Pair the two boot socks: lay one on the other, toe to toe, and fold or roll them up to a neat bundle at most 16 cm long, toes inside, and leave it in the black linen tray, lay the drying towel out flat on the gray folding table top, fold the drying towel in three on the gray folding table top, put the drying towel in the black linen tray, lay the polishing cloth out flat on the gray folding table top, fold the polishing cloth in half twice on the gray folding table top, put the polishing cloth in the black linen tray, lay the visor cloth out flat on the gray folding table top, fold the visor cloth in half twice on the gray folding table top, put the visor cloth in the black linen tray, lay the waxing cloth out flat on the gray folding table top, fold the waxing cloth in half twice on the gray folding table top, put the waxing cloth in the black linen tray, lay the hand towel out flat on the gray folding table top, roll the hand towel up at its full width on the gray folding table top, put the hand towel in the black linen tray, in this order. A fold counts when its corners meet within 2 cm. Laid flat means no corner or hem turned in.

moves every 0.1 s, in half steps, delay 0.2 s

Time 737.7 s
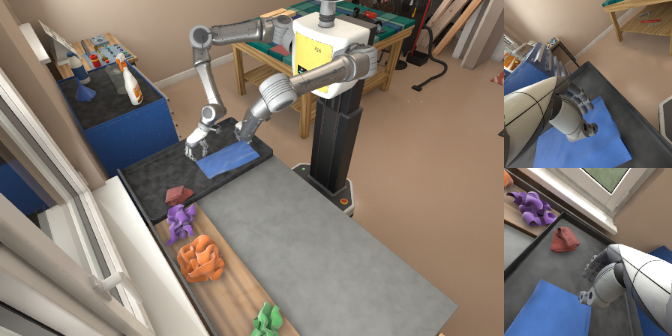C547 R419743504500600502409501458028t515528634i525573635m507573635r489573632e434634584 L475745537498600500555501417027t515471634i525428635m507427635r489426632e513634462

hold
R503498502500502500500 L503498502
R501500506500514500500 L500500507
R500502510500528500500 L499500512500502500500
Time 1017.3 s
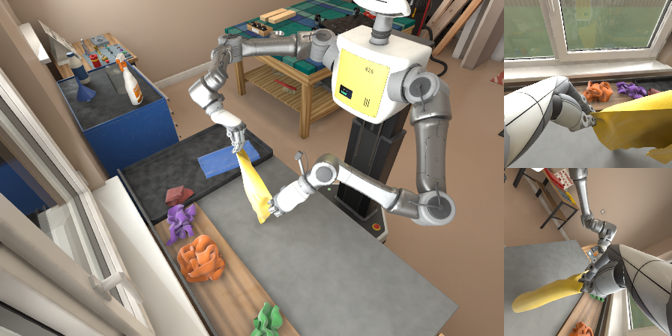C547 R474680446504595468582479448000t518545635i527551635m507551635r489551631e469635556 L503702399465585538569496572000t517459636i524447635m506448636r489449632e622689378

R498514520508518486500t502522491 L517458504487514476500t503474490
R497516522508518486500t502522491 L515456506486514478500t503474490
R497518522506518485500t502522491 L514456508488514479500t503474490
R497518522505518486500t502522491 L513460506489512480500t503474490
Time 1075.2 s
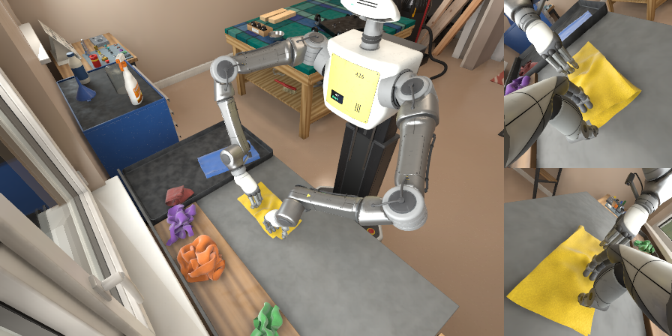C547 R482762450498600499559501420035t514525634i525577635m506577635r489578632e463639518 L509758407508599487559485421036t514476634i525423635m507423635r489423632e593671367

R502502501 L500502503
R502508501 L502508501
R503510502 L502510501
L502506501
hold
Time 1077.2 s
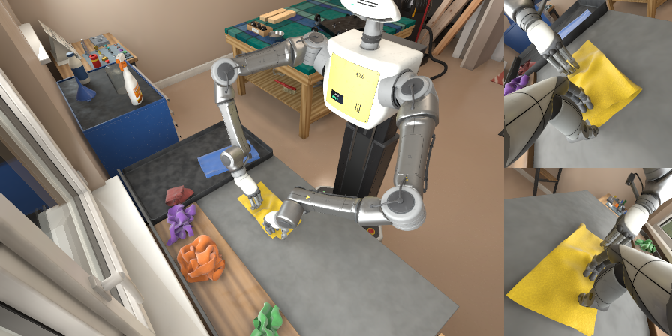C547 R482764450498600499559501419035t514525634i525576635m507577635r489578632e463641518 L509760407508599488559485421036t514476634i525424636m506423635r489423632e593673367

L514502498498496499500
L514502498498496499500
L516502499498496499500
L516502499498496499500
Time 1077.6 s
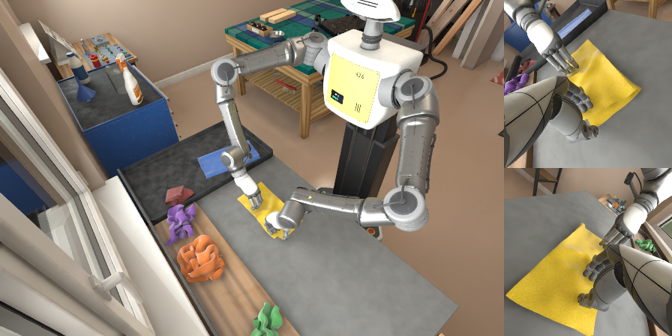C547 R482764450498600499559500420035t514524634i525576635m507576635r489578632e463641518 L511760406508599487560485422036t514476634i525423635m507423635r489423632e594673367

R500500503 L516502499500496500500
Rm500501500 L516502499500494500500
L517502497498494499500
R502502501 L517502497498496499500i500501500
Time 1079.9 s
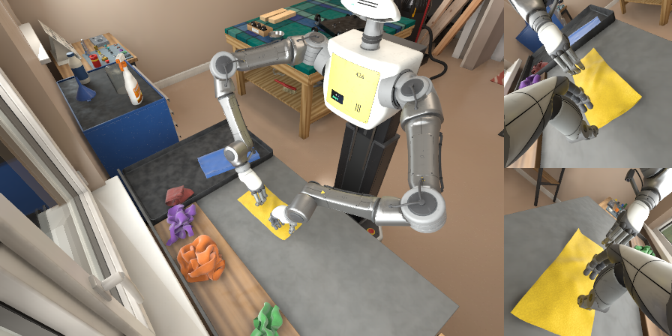C547 R489757450498600499561501421042t514522634i525580635m506580635r489581632e462637522 L514750408506600492566490426036t514476634i525424635m507423635r489423632e602669363

R573500500498496499500 L454486548508502506500
R563502500 L459490545507500505500
R549504500 L469496534504500505500
R533502501500498500500 L480498522502500504500
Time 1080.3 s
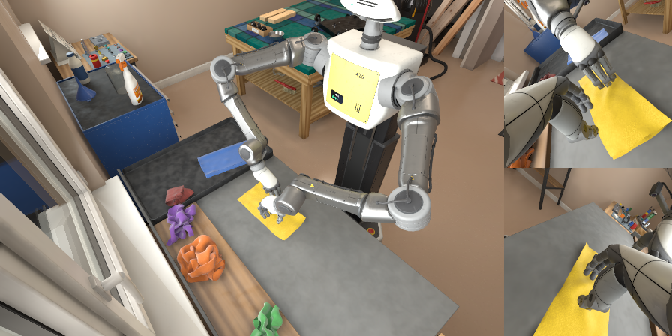C547 R505756450497600499564501423041t514522634i525580635m506580635r489581632e461646527 L503746418500600498565498424036t514476634i525424635m507423635r489423632e594671366

hold
R506500502
L503498500
L502498501
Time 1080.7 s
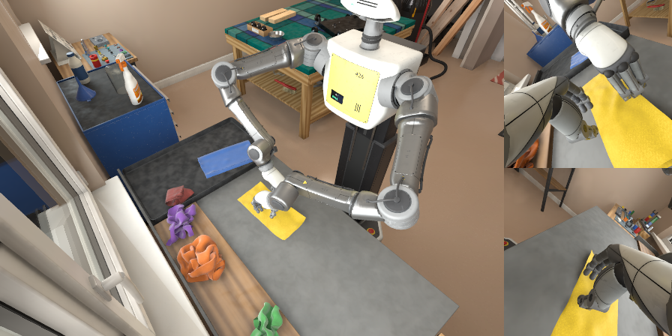C547 R512756450497600499565501424041t514522634i525580635m506580635r489581632e461651528 L498745423498600500565501424036t514476634i525424635m507423635r489423632e590673368

R502504501
R502518501
R502528501
R499532502
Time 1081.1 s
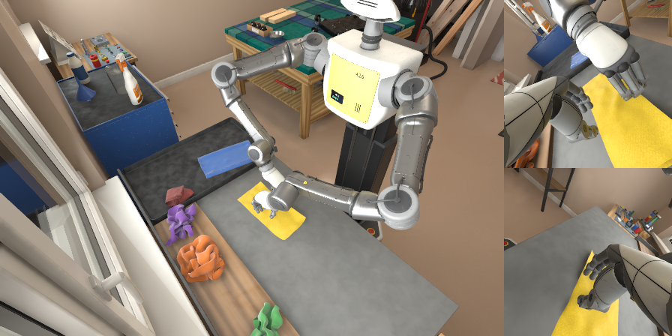C547 R512757450498600499565501424041t514522634i525580635m506580635r489581632e461652528 L498745422498600500565501424036t514476634i525424635m507423635r489423632e590673368

R500526503
hold
hold
hold
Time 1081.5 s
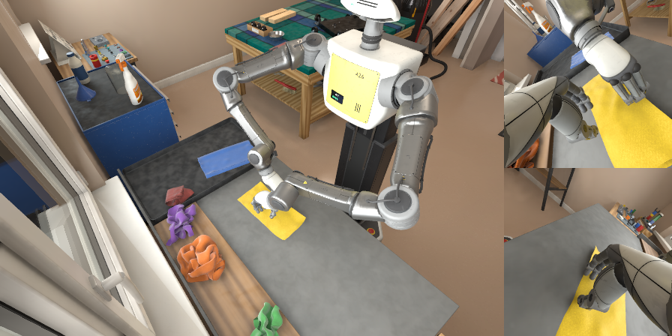C547 R512763450498600499565501424041t514522634i525580635m506580635r489581632e462657527 L498745422498600500565501424036t514476634i525424635m507423635r489423632e590673368

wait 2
R502500501
R502502501
R502504501
R502504501
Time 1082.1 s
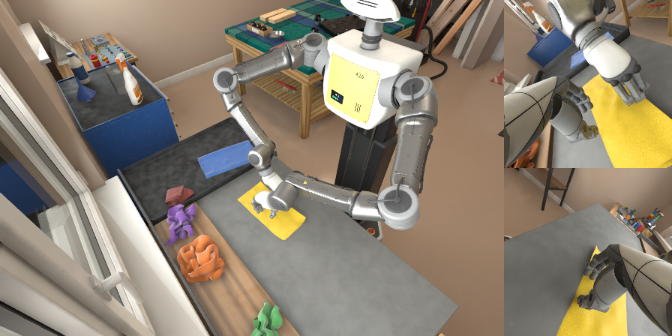C547 R512763450498600499565501424041t514522634i525580635m506580635r489581632e462657527 L498745422498600500565501424036t514476634i525424635m507423635r489423632e590673368

R502504501
R502504501
R502504501
hold
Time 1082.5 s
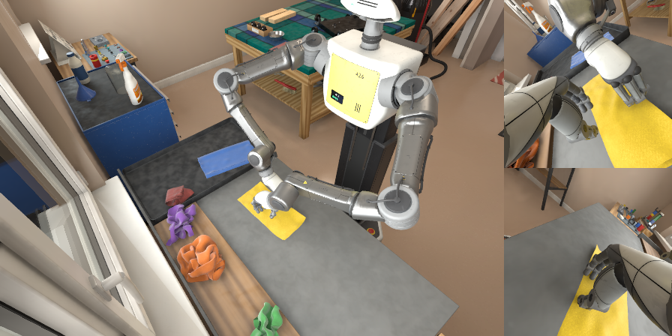C547 R512764450498600499565501424041t514522634i525580635m506579635r489581632e463658527 L498745422498600500565501424036t514476634i525424635m507423635r489423632e590673368

hold
Rt500503500i500498500m500498500r500497500
Rt501505500i500496500m500496500r500494500
Ri500496500
Rt501505500i500496500m500496500r500494500
Rt501505500i500496500m500496500r500494500
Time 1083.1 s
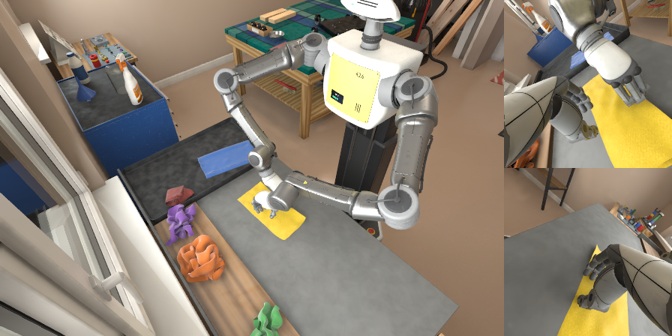C547 R512765450498600499565501424039t514522634i525578635m506577635r489578632e463658527 L498745422498600500565501424036t514476634i525424635m507423635r489423632e590673368

Ri500496500m500496500r500494500
Rt501505500i500495500m500496500r500494500
Rt501505500i500495500m500496500r500494500
R503502502t501506500i500495500m500496500r500494500
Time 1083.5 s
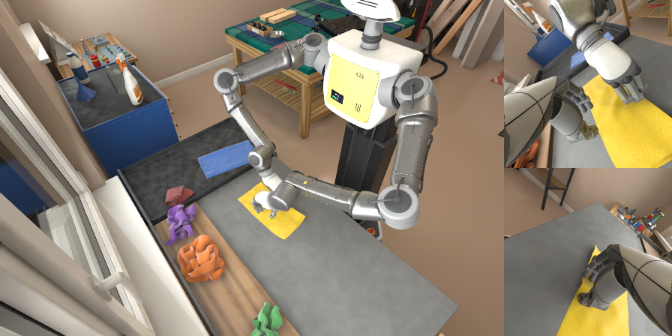C547 R512764450497600499565501424030t514526634i525573635m506573635r489570632e463658527 L498745422498600500565501424036t514476634i525424635m507423635r489423632e590673368

Rt501506500i500495500m500496500r500494500
Rt501506500i500495500m500496500r500494499
Rt501507499i500495500m500496500r500494499
R502504501t501507499i500495500m500496500r500494500
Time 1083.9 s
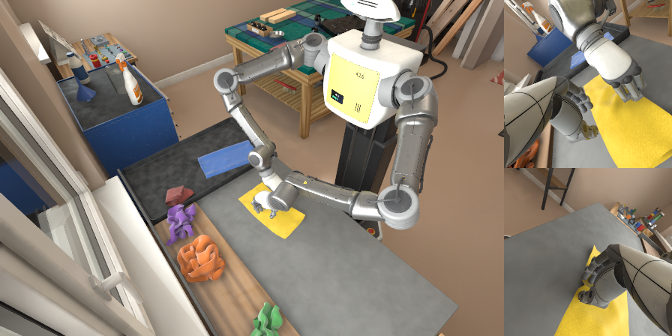C547 R512764450497600499565501424022t515530635i525567635m506568635r489563632e463658527 L498745422498600500565501424036t514476634i525424635m507423635r489423632e590673368

Rt501507500i500495500m500496500
Ri500495500m500496500r500495500
Rt501505500i500494500m500496500r500495500
Rt501507499i500494499m500495500
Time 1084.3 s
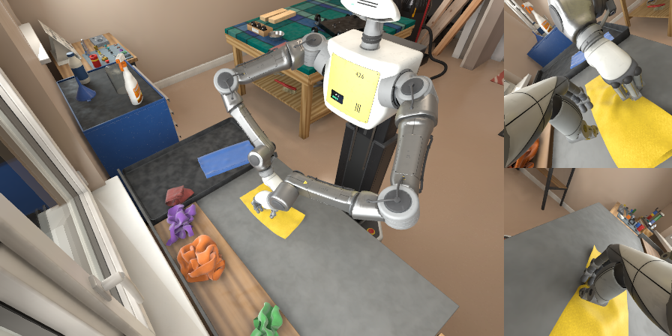C547 R512764450497600499565501424010t516536634i525561636m506563635r489556632e463658527 L498745422498600500565501424036t514476634i525424635m507423635r489423632e590673368

Rt501508499i500494499m500495500
R503502502i500494499m500495500
Rt500501500m500495500
Rm500494499
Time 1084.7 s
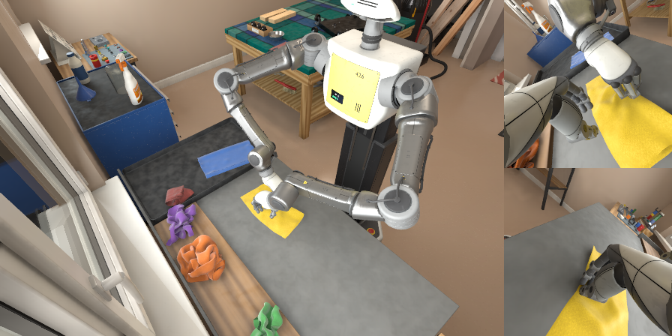C547 R512764450497600499565501424001t517539635i525555635m506558636r489551632e463658527 L498745422498600500565501424036t514476634i525424635m507423635r489423632e590673368

Rt501504499i499500500m500499499
Rt501510498i499498500m500498499
Rt502514496i498496498m500497498
R500502503t502519494i498492497m500495498
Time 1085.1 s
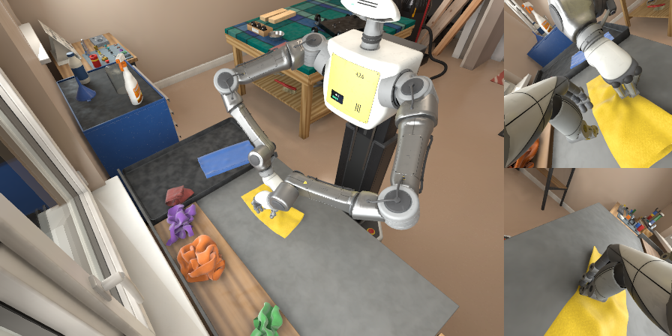C547 R512764450497600499565501424000t517539635i525551635m506555636r489551632e463658527 L498745422498600500565501424036t514476634i525424635m507423635r489423632e590673368

Rt503522491i498491496m500493496
Rt502522491
Rt502520492i497491496
Rt502519492
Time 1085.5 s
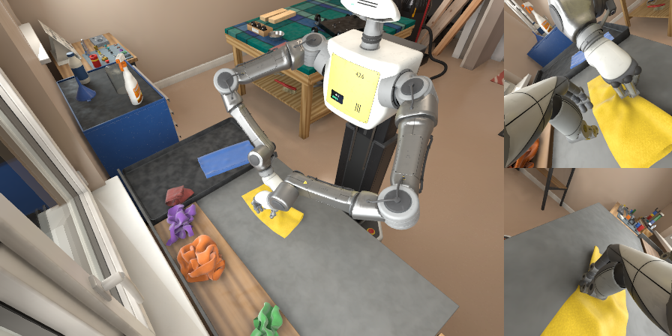C547 R512764450498600499565501424000t518545634i525550634m506556636r489551632e463658527 L498745422498600500565501424036t514476634i525424635m507423635r489423632e590673368

Rt502519492
Rt502518492
R502500501t501517493
Rt501517493i497488495
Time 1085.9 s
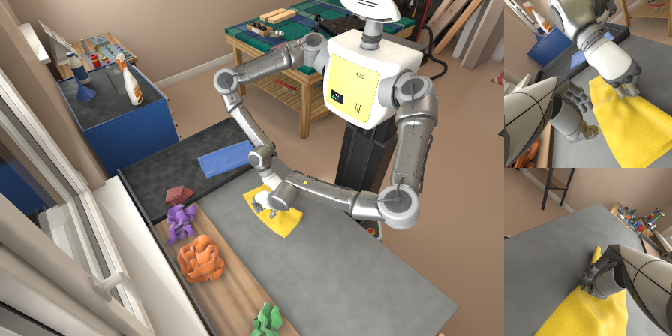C547 R512765450498600499565501424000t518548633i525552635m506552633r489551632e463658527 L498745422498600500565501424036t514476634i525424635m507423635r489423632e590673368

Rt501517493
Rt501516493
Rt501517493
R502496501t501517493
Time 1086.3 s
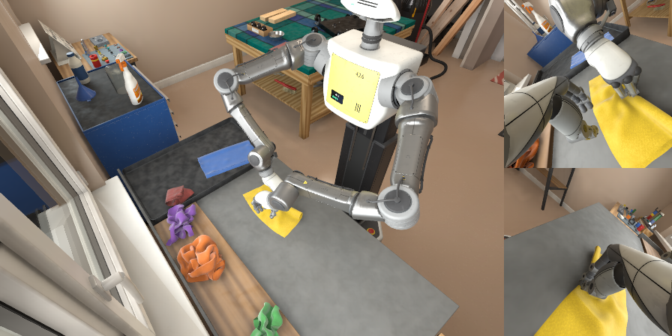C547 R512765450498600499565501424000t518548633i526552635m506551633r489551632e463658527 L498745422498600500565501424036t514476634i525424635m507423635r489423632e590673368

R502490501t501517493
R500480500t501517493
R500472500t501517493
R500466500t501517493m500498500
R501464498t501517493
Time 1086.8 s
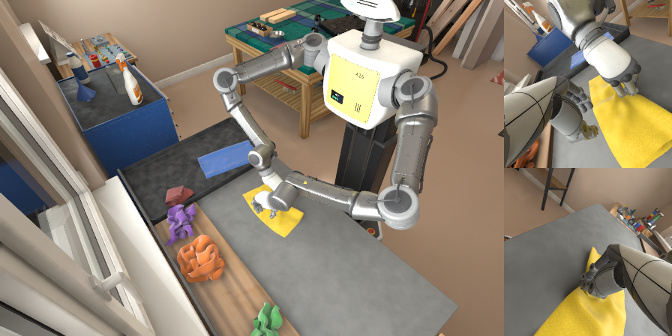C547 R512763450497600499565501424000t518548633i526551635m506550633r489551632e462657527 L498745422498600500565501424036t514476634i525424635m507423635r489423632e590673368

R503466500t501517493
R501466498t502517493
R500470500t502517493m500499500
R500474500t502517493
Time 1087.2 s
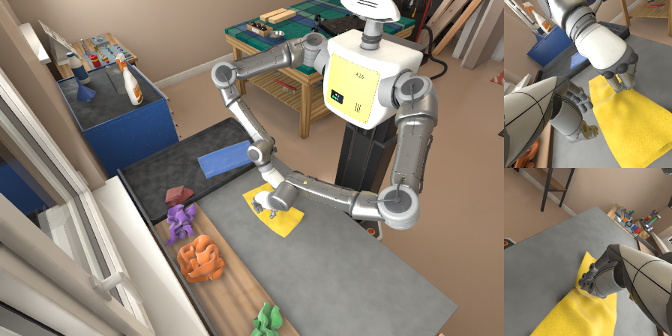C547 R512756450497600499565501424000t518548633i526552635m506549633r489551632e461651527 L498745422498600500565501424036t514476634i525424635m507423635r489423632e590673368

R502484501t499497501i499502500m500506502r500504500
Ri499503500
R502498501
Rt500503499i499501500m500502501
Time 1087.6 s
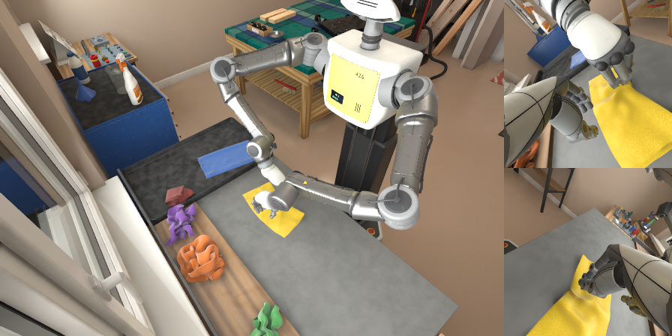C547 R511751449497600499565501424000t518548634i526552635m506549633r489552632e461646527 L498745422498600500565501424036t514476634i525424635m507423635r489423632e590673368

Rt501508498i499499500m500499500
Rt501510497i499498499
Rt501510496m500498499
Rt500505498i500498499m500499500
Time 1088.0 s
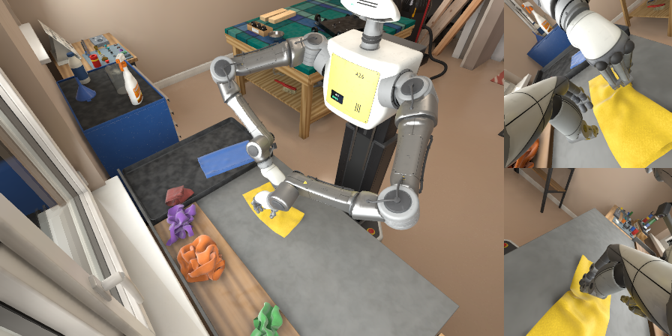C547 R511751449498600499565501424000t517545635i524552635m506554635r489555632e461645527 L498745422498600500565501424036t514476634i525424635m507423635r489423632e590673368

Rt501509497i499495498m500498499
Rt501514495i498492497m500496498
Rt501513495i498493497
Rt501510497i499494498m500497499
Rt501509497
Rt501509497i499494498m499498499
Rt500503499i499498499m500499500
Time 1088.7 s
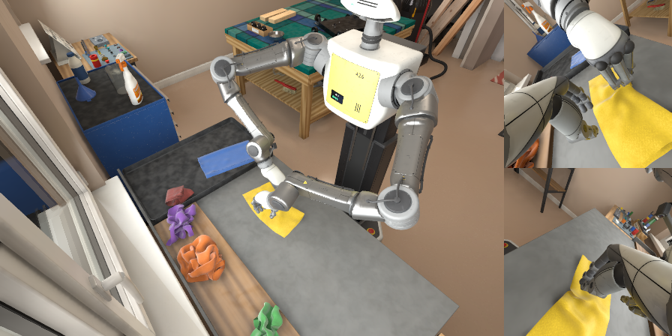C547 R511751449498600499565501424000t518548634i525554636m507554635r489555632e461645527 L498745422498600500565501424036t514476634i525424635m507423635r489423632e590673368

Rt500503499
Rt500504498i499497498m500499499
Rt500505498
Rt501507497i499495498m500498498
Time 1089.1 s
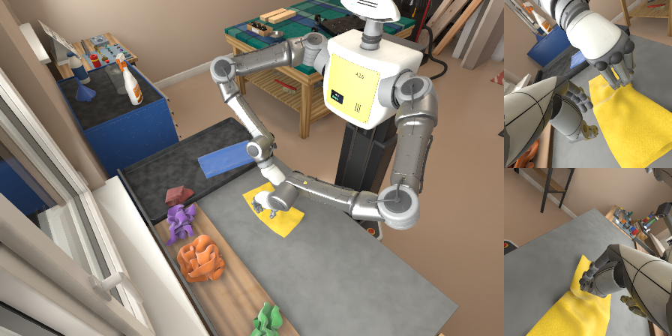C547 R511751449498600499565501424000t518547634i525555636m507554636r489555632e461645527 L498745422498600500565501424036t514476634i525424635m507423635r489423632e590673368

Rt502517493i498490496m500495498
Rt502518493i497489496
Rt502517493i497490496m499495498
Rt501512495i497493497m499497498
Rt500508497i498494498m500498499
Rt501510496i498492497m500497499
Rt501512495m500497498
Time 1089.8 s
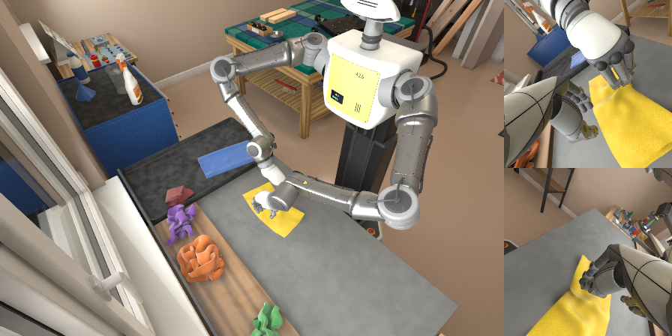C547 R511751449498600499565501424000t518549633i525555636m506554635r489555632e461645527 L498745422498600500565501424036t514476634i525424635m507423635r489423632e590673368

Rt501509497i498493497m500497499
Rt501509497i498493497
Rt501511496i498492497m500497499
Rt500508497i499494498m500498499
Rt500506498i499495498
Rt500506498m499499499
Rt500506498
Rt500507497i499494498m500498499
Rt501510496i498493497
Rt501510496m500497499
Rt501511496i498492497
